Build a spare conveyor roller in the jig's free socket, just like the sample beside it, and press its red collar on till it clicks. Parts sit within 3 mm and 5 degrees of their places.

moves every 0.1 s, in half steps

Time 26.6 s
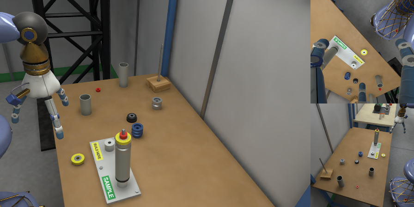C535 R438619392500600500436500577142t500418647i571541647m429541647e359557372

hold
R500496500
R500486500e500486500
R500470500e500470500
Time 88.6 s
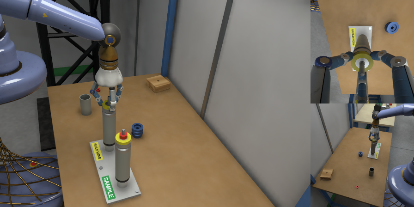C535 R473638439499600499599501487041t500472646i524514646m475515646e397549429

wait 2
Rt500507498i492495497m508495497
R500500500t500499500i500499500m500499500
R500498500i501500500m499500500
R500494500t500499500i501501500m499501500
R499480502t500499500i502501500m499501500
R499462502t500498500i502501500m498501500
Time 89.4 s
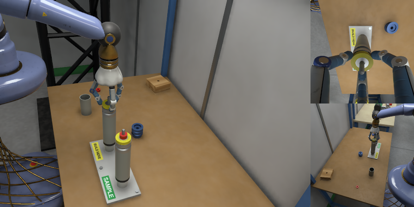C535 R473638439499600499599501487045t500469647i526515647m473515646e397549429

R499438502t500491500i507504500m493504500
R497424510t500489500i510506500m491505500
R489446540
R478482572502502501500m496503500
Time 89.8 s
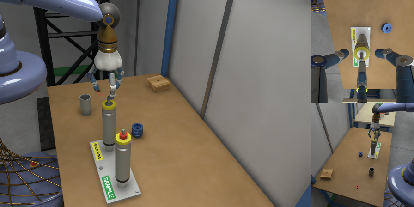C535 R472625441499600499599501487063t500460647i534519647m466519646e394543432

R473514588
R472532593t500499500
R472540593500502500500
R471542590
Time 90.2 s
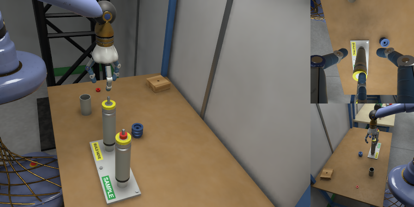C535 R466629462499600499599501485069t500457647i537521647m464521646e395538437

R471542594
R471542594
R472542593
R471542590503502500500
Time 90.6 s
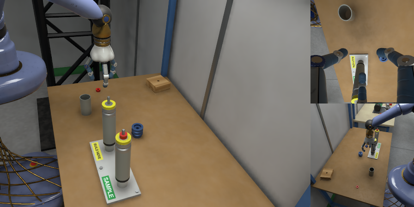C535 R461637479499600499599501485069t500457647i537521647m464521646e400537444

R472542593
R472540593
R471540594
R470542591500502500500
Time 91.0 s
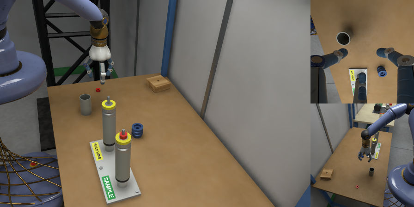C535 R454647502499600499599501484069t500457647i537521647m464521646e409538453

R471542590
R471542594
R472540593
R473540591
